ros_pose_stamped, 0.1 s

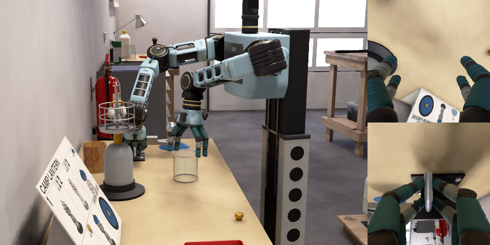R 466 -175 66, -7 -57 -82, 99 -16 3, 7, tips 18 -12 131, 19 11 131, -19 11 131, -19 -12 131. L 364 250 166, 13 10 -99, -60 80 0, 99, tips 19 58 131, 19 -57 131, -19 -57 132, -19 57 131. Base. Camera 783 1776 614, -25 -94 -22, -97 26 0
right_pose: {position: {x: 0.4663, y: -0.1746, z: 0.0663}, orientation: {x: 0.728, y: 0.616, z: -0.219, w: 0.203}}
right_gripper: {position: 0.0072}
right_thumb: {thumb_x: 0.0185, thumb_y: -0.0121, thumb_z: 0.1310}
right_index: {index_x: 0.0186, index_y: 0.0112, index_z: 0.1312}
right_middle: {middle_x: -0.0186, middle_y: 0.0113, middle_z: 0.1312}
right_ring: {ring_x: -0.0186, ring_y: -0.0117, ring_z: 0.1310}
left_pose: {position: {x: 0.3637, y: 0.2498, z: 0.1661}, orientation: {x: -0.317, y: 0.945, z: 0.027, w: 0.081}}
left_gripper: {position: 0.0988}
left_thumb: {thumb_x: 0.0187, thumb_y: 0.0576, thumb_z: 0.1312}
left_index: {index_x: 0.0186, index_y: -0.0575, index_z: 0.1312}
left_middle: {middle_x: -0.0186, middle_y: -0.0574, middle_z: 0.1315}
left_ring: {ring_x: -0.0186, ring_y: 0.0575, ring_z: 0.1311}
base: {forward: 0.0000, left: 0.0000, turn_left: 0.000}

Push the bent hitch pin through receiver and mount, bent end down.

right_pose: {position: {x: 0.4661, y: -0.1764, z: 0.0668}, orientation: {x: 0.728, y: 0.616, z: -0.220, w: 0.204}}
right_gripper: {position: 0.0000}
right_thumb: {thumb_x: 0.0185, thumb_y: -0.0032, thumb_z: 0.1278}
right_index: {index_x: 0.0186, index_y: -0.0020, index_z: 0.1252}
right_middle: {middle_x: -0.0186, middle_y: -0.0016, middle_z: 0.1253}
right_ring: {ring_x: -0.0186, ring_y: 0.0004, ring_z: 0.1259}
left_pose: {position: {x: 0.3638, y: 0.2499, z: 0.1661}, orientation: {x: -0.317, y: 0.945, z: 0.027, w: 0.080}}
left_gripper: {position: 0.0986}
left_thumb: {thumb_x: 0.0187, thumb_y: 0.0569, thumb_z: 0.1312}
left_index: {index_x: 0.0186, index_y: -0.0569, index_z: 0.1312}
left_ring: {ring_x: -0.0186, ring_y: 0.0577, ring_z: 0.1311}
base: {forward: -0.0002, left: -0.0001, turn_left: 0.000}
